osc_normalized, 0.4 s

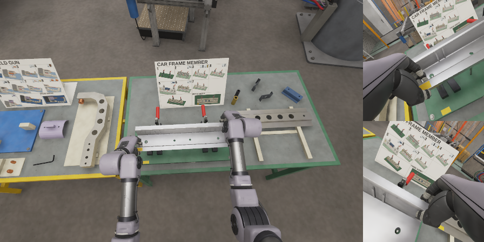R 582 -210 196, -3 14 -99, 100 5 -2, 8, tips 15 32 124, 21 59 126, 5 51 125, -12 43 55, -28 40 51. L 460 199 195, 2 -14 -99, -100 -5 -2, 14, tips 16 -33 124, 22 -62 125, 5 -63 124, -12 -43 56, -28 -40 51. Base. Head 0 64. Camera 222 0 985, 44 0 -90, 0 -100 0

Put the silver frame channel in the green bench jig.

[0.001, 0.001, -0.061, -0.002, -0.010, -0.001, 1.00, 0.010, 0.001, 0.007, 0.000, -0.006, -0.006, 0.000, 0.000, 0.000, 0.000, 0.000, 0.000, 0.000, 0.000, 0.000, 0.001, -0.004, -0.063, 0.000, 0.000, 0.000, 1.00, 0.000, 0.000, 0.000, 0.000, 0.000, 0.000, 0.000, 0.000, 0.000, 0.000, 0.000, 0.000, 0.000, 0.000, 0.000, 0.000, 0.000, 0.000, 0.000, 0.000]
